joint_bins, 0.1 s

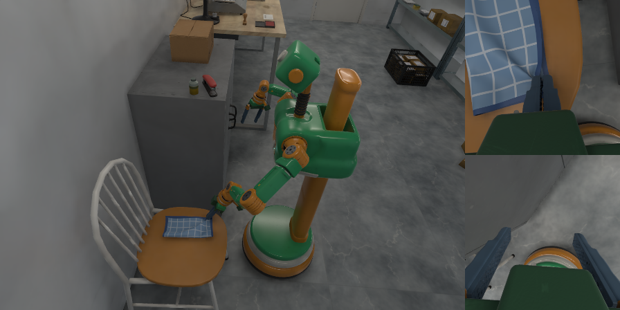R joints 125 131 -117 122 -107 87 -125, 227 -401 643, 26 0 -97, -83 -50 -22, 80. L joints 52 40 -103 97 19 -55 87, 390 154 481, 47 0 -88, -2 -100 -2, 2. Torso joints 552. Camera 275 954 1592, 2 -74 -67, -100 -6 4

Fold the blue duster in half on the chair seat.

128 128 128 128 128 128 128 255 128 128 128 126 128 129 128 76 128
